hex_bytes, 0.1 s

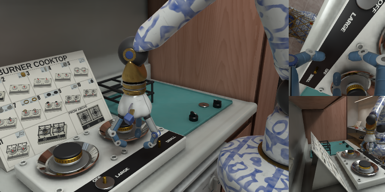R -29 383 635, 0 100 0, -80 0 60, 53, tips 0 -35 136, 30 17 136, -29 17 136. Base. Camera 472, -1 36 93, 100 2 0

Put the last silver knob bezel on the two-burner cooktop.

6D58248207FF810864A0B800800800800800800800800800800800800
